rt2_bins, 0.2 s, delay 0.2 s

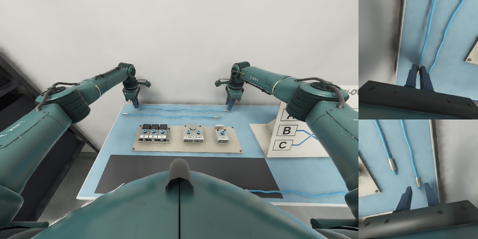R 628 -282 47, 0 -5 -100, 100 -2 0, 32. L 637 250 39, 0 5 -100, -100 1 0, 10. Base. Head 0 48. Camera 108 0 502, 67 0 -74, 0 -100 0

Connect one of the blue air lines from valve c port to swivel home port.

0 128 128 120 128 128 128 180 128 128 128 128 128 128 255 128 128 128 128 128
